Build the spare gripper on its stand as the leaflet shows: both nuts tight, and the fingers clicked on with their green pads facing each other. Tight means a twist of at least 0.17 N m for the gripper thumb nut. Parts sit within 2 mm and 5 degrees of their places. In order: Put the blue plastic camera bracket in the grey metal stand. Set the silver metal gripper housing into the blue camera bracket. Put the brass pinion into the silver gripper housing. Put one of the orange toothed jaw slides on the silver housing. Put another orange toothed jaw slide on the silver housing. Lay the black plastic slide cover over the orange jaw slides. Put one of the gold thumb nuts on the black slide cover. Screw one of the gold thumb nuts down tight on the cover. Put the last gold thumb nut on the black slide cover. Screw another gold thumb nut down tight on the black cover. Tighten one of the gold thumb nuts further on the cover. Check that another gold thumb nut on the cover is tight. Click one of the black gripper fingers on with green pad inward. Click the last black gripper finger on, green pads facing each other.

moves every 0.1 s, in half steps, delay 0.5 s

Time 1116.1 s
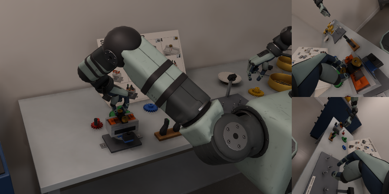C531 R619630513500600500400500496010t512523604i512556605m505537562r492534555e695572471 L488650472500600500417500444013t516475604i521448606m504450604r492466551e494565408

L502498497500532500500
L502498497500520500500t492473488i495516494r500499499
Lt491474488i496518492
hold
L503498495t489474487i496517493
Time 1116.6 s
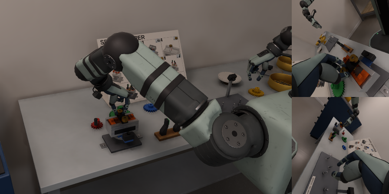C531 R619630513500600500400500496010t512523604i512556605m505537562r492534555e695572471 L489650473500600500405500469010t519473604i523450606m503451604r492465548e494570412

hold
Lt493478491i496512496m501507496
L501498494500498500500t496493498i499504499m501502499
L501498494500494500500t500501500i500499500m500499500
L503498495499490502500
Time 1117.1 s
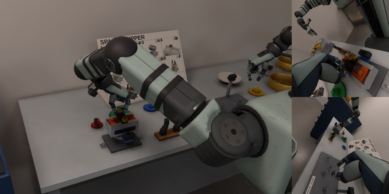C531 R619630513500600500400500496010t512523604i512556605m505537562r492534555e695572471 L489650473500600500402500480010t520473604i522450605m503452604r492464547e493572413

L501498494499486502500i500499500m500499500
L501498494500484500500t499500500m500499500
L500498496501478498500t499502500i500497500m500497500
L499498497500466500500t497506500i500492499m500493500r500501502
L499500497500458500500t494507500i499491499m501490500r500502505
L501498498500470500500t494504500i498495500m502493500r500502506
